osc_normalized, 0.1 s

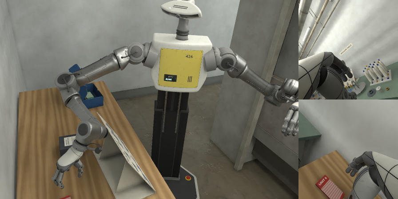R 615 -459 170, 0 0 -100, 66 -75 0, 65, tips 12 10 134, 25 92 135, 7 92 135, -11 43 71. L 543 397 441, 53 -36 -77, -63 44 -64, 34, tips 15 -26 134, 25 -76 136, 6 -76 135, -11 -76 131. Base. Camera 1342 -136 1009, -87 -1 -50, -4 100 5

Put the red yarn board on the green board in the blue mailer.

[0.010, -0.021, -0.066, -0.007, -0.001, -0.076, -0.26, 0.000, 0.000, 0.000, 0.000, 0.000, 0.000, 0.000, 0.000, 0.000, 0.000, 0.000, 0.000, 0.000, 0.000, 0.000, 0.000, 0.000, 0.000, 0.34, 0.000, 0.000, 0.000, 0.000, 0.000, 0.000, 0.000, 0.000, 0.000, 0.000, 0.000, 0.000, 0.000, 0.000, 0.000]
